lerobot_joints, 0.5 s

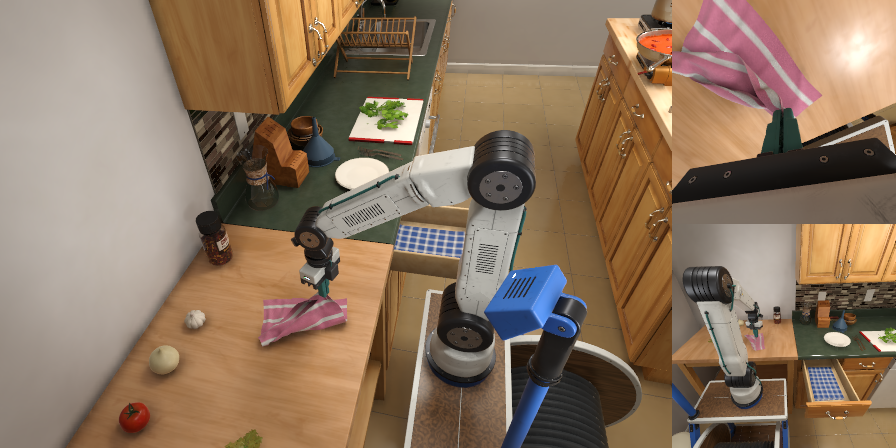R joints 2 -7 132 1 55 15, 601 -42 1018, 1 1 -100, -31 -95 -1, 2. Camera 305 666 1924, 24 -71 -66, -96 -26 -8
{"j1.pos": 2.1, "j2.pos": -7.1, "j3.pos": 131.8, "j4.pos": 0.5, "j5.pos": 54.9, "j6.pos": 15.4, "grip.pos": 2}

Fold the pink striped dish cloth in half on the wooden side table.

{"j1.pos": 3.9, "j2.pos": -9.4, "j3.pos": 130.8, "j4.pos": 0.1, "j5.pos": 58.4, "j6.pos": 17.8, "grip.pos": 0}
